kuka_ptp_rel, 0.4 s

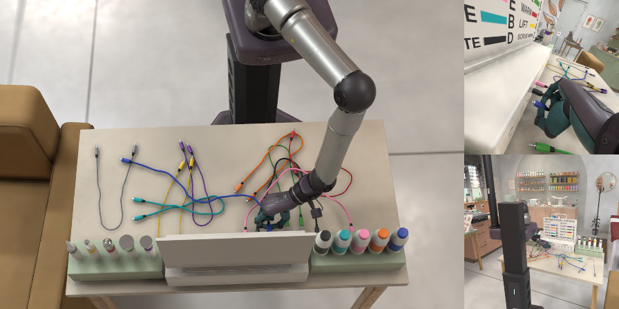R joints -20 90 -12 83 110 -44 14, 511 -103 829, 32 -28 -91, -20 -95 22, 0, tips 18 36 106, 18 58 108, 7 45 63, -10 43 56, -22 42 51. Torso joints 914. Base. Camera 1097 -319 2581, -44 8 -90, 22 98 -1

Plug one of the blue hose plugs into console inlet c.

PTP_REL {A1 1.29, A2 -0.24, A3 0.75, A4 -1.33, A5 0.66, A6 -0.65, A7 -3.07}
GRIP(0.0)
